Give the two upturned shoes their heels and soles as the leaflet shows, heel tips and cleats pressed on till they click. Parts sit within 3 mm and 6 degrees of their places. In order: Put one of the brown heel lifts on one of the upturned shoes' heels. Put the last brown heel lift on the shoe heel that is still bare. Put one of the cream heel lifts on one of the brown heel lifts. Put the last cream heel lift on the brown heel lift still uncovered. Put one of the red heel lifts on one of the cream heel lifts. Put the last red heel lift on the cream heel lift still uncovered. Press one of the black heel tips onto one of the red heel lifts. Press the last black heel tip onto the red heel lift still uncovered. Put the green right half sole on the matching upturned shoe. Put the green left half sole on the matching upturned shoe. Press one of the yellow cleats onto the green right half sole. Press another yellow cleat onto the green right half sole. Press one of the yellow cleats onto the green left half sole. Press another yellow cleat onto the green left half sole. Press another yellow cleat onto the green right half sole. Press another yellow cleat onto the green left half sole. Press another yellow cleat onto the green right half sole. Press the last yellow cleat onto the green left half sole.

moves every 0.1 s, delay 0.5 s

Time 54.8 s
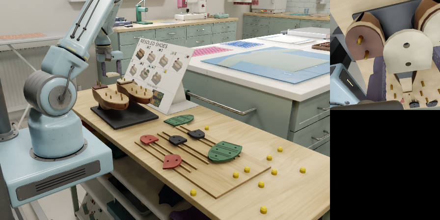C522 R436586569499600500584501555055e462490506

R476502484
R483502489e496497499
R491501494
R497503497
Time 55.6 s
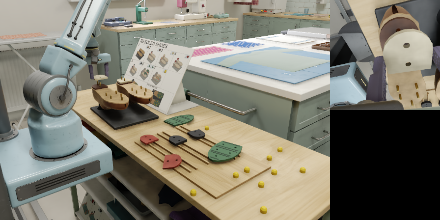C522 R423587561499600500584501555055e457487504

R500510500
R500510500
R500509500
R500506500
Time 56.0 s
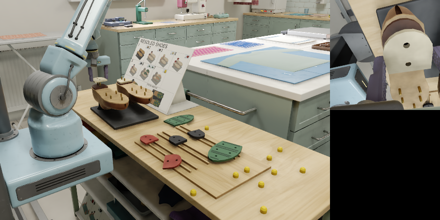C522 R423590561499600500584501555055e457488506

hold
hold
R500500500499500501515
R500500500499500500507
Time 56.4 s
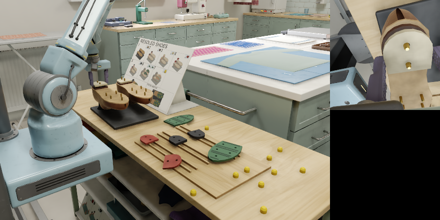C522 R423595561499600500584501555055e458490509

R500501500500500500500
R500500500
hold
R499498500
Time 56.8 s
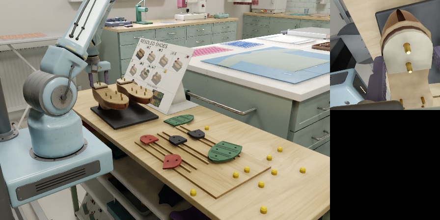C522 R423595561499600499584501555055e458490509

R499496499
R500490498
R503483495500501500500
R513479486500506500500
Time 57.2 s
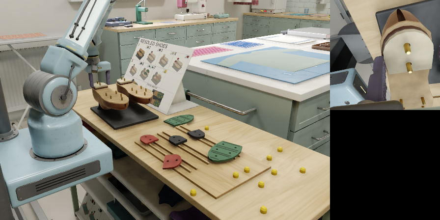C522 R423595561499600499584501555062e458490509

R522481477500513500500
R526487473500522500500
R525493473499529499500
R525496474499532499500e495486473
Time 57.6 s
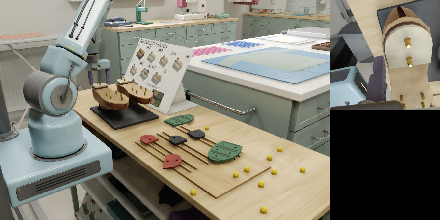C522 R423591560499600499584501554062e457488506

R523498475500533500500
R524500475500534500500
R523501476499533499500
R523503477499532500500
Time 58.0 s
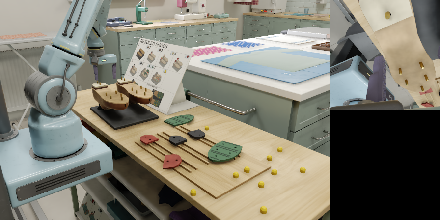C522 R434584549499600500597501525062e456479491

R522503476500532500500
R523504476500533499500
R523505476499533499500
R522506477499533500500
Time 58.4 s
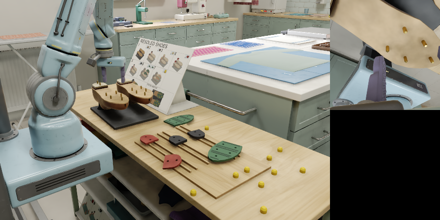C522 R445584538499600500597501474062e452474481

R522506476500533500500
R522507476500532499500
R523508477500533499500
R522509477500533500500
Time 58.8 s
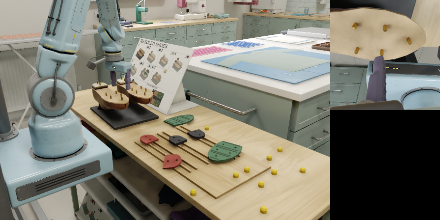C522 R455586527499600500572500431062e449471475

R522510477500533500500
R521511477499533500500e511503497
R521512478499533500500
R521513478500533499500
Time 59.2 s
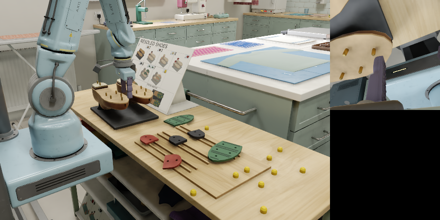C522 R465589516500600500529500404062e449471472

R520514479500532499500
R519516479500532500500
R520520479500532500500
R521526478500528500500
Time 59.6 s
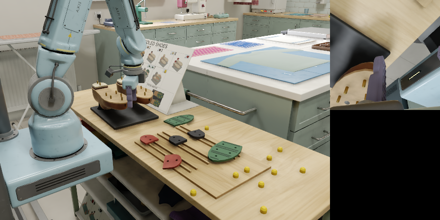C522 R475594506499600500478500403062e454472471

R520529480500520500500
R516526484500511500500
R509519491
R503509496
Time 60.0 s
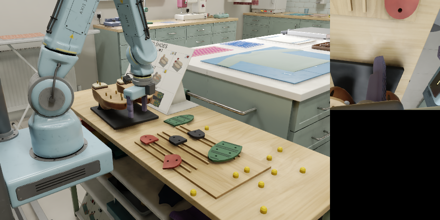C522 R484602496500600500433500426062e461475473

hold
hold
R500500500
R500501500499500500497
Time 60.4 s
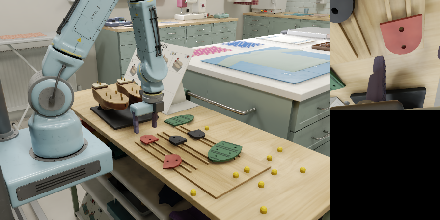C522 R490613489499600501420500440062e473483476

R502505498
R504509497
R503511497
R501511499
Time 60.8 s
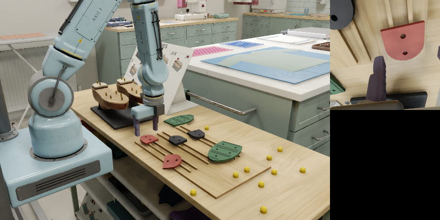C522 R490614489500600500420500439062e474483476

R500509500
R500507501
hold
R500501500
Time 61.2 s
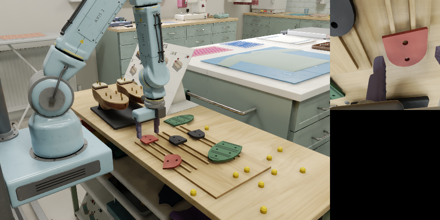C522 R492617488500600500420499439059e477486478

hold
hold
R500500500500500499460
R500500500500500499460
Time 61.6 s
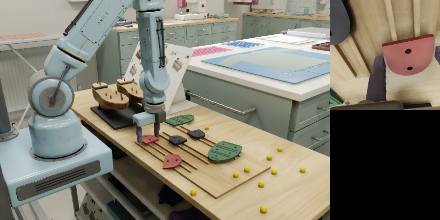C522 R492620488500600500420499439059e479488481

R500500500500500500460
R500500500500500501490
R500499500500500500490
R500496500500500500490
R500492500
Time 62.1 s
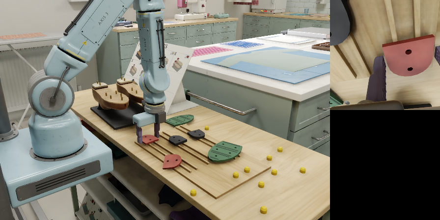C522 R492620488500600500420500439053e479488481

R499484502
R498478505
R498479506
R498484506
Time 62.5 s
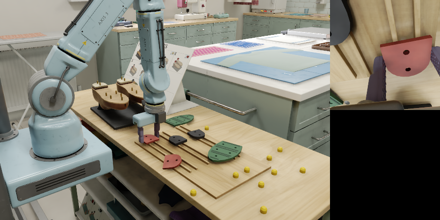C522 R492620488500600500420500439052e478488480

R499491504
hold
hold
hold
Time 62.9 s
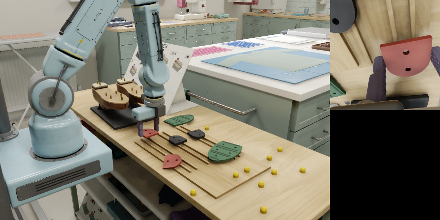C522 R491612490500600500420500440052e471482476

R498494506e495496496
R496487512
R493481521
R489477531
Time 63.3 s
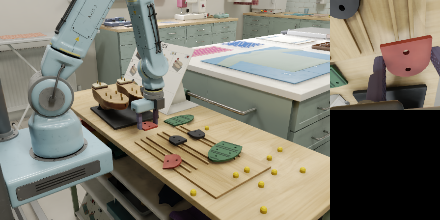C522 R491609491500600500420500439052e469480475

R486476538500501500500
R486477541
R486480543500501500500
R485482544500501500500
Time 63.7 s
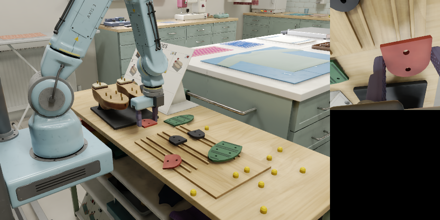C522 R489605495500600500420500440052e464477475

R485483545
R485485545500501500500
R484487545
R484488546500501500500e497505517
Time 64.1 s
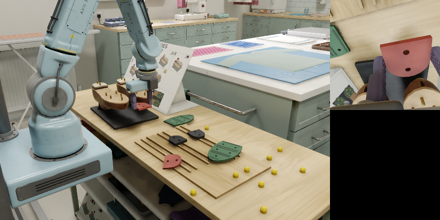C522 R483595512500600499420500441052e454474479

R484490547501502500500
R485492547
R484493547500501499500
R484496547
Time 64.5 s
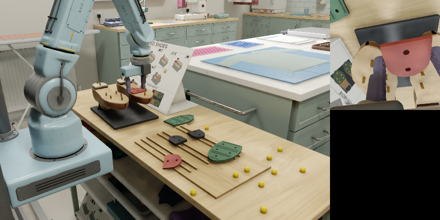C522 R476587532500600499418499442052e449475486

R484500547500501500500
R484503547
R485508544501501500500
R487512537
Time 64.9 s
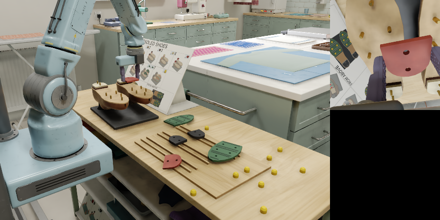C522 R469583553500600499417500444052e448478496

R491513526
R495512515
R498507507
hold
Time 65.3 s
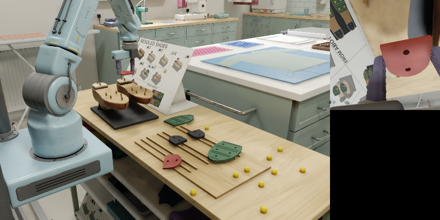C522 R462583574500600499416500445052e446486510

hold
hold
R501502499500499500500
R502503499500498500500
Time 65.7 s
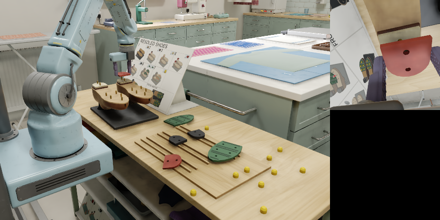C522 R458589584501600499416500446052e446492517

R501505499
R500506500e504503502
R500507500e504503502
R501507500e502503503
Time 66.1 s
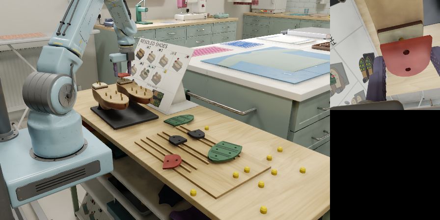C522 R458589584501600500416500445052e446492517

R501508499e501503503
R500507499e501503503
R500505499e500502502
R501502499500500499500e500501501
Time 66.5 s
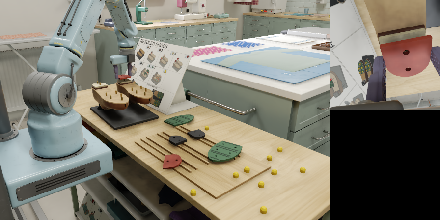C522 R459591584500600500417500444052e447493518

hold
hold
R501501500500500500514
R501501500500500500508
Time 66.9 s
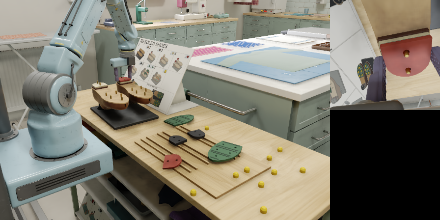C522 R458594584500600500417500444052e448494519

hold
R500500500500499499500
hold
R500499500
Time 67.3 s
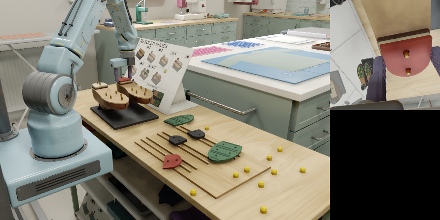C522 R459594584500600500417500445052e448494519

R501496500
R503492499
R506489494
R515488483500501500500
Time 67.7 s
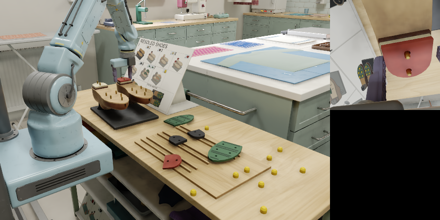C522 R459594584501600500417501444061e448494519

R524490473500502500500
R530492464501504499500
R532495459502506498500
R532496456502507497500
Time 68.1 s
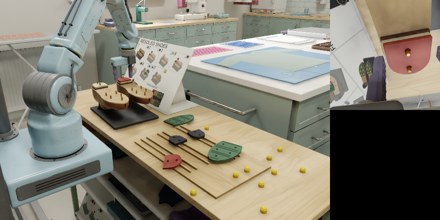C522 R460591583501600500417501444061e448492517

R531498457503508497500
R529499455503509497500e506486471
R529499453503510497500
R527500454503510497500
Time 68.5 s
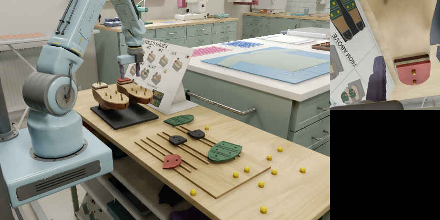C522 R473587568503600502414503449061e451485506

R525501453503510497500
R523501452504509497500
R522501452504509497500
R520503450504510498500
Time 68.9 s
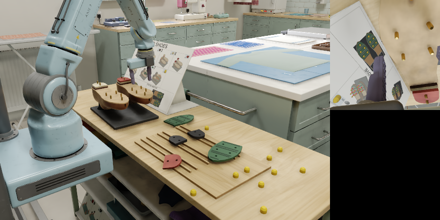C522 R486587548508600506408509461061e453479493

R518504451504509498500
R517504450504509498500
R515505450504509498500
R513506453504508498500
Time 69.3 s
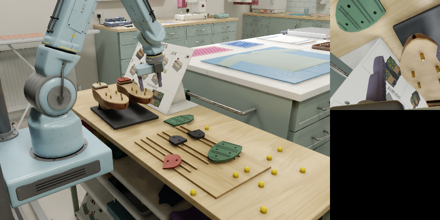C522 R497587526514599510404516476061e453475482

R511506456503508498500
R510506458503508498500
R508507461504507498500
R507508462504507499500
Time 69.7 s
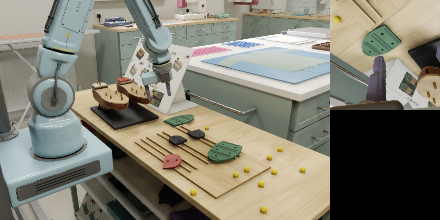C522 R504589504518597514402520491061e456473470

R505509462503507499500
R505510463503506499500
R504512462504506499500
R504517457504507499500
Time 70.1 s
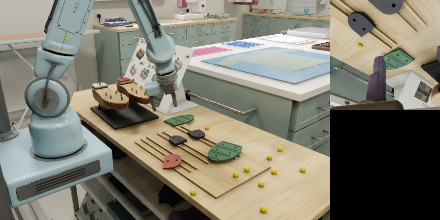C522 R509592485523596517403523503061e459473458

R503522455504507499500
R502526459503505499500
R500527466
R500523477
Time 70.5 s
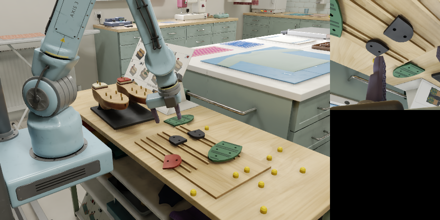C522 R511597468526594520404524514061e464475441

R500516488
R499508495
hold
hold
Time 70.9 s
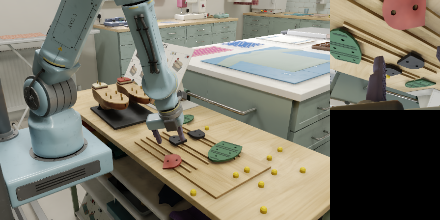C522 R512608450529593522406524522061e471484421

hold
R500506499
R500511498
R502512499
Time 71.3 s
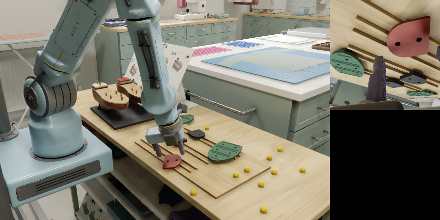C522 R512612447529593522406524522061e474488417

R503511501
R503508502
R502506502
R501503500
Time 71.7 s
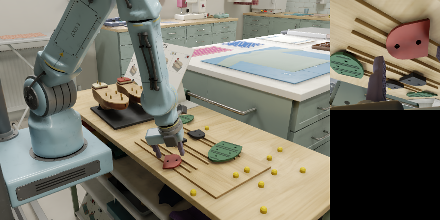C522 R512615446529593522406524522061e476490416

hold
R500500500
hold
R500500500500500500460
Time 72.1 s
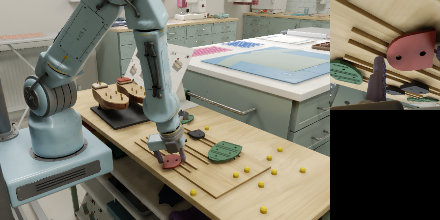C522 R513619447529593522406524522061e480493416

R500500500500500500460
R500500500500500500460
R500500500500500500460
R500500500500500500490
R500500500500500500490
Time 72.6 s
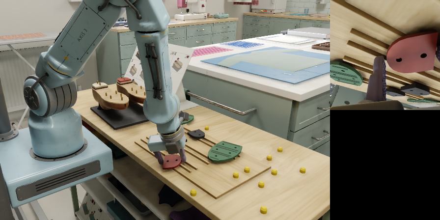C522 R513619447529593522406524522060e480494416

R500500500500500500490
R500496500
R500491500
R498484502
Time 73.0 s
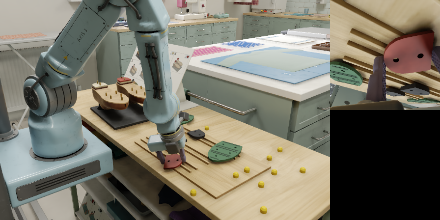C522 R513619447529593522406524522054e480494416

R497479504
R496479506
R496484506
R498491503
hold
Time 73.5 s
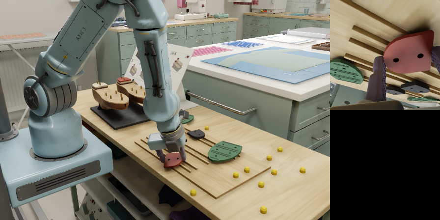C522 R513616447529593522406524522054e477490417

R500500500
hold
hold
hold
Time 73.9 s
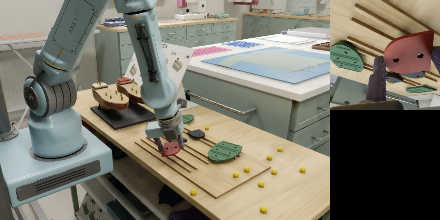C522 R511608449529593522406524522054e470484421

R500494507500499500500
R500487516500498500500
R498481528498495499500
R496478537496491499500
R493479542494486499500
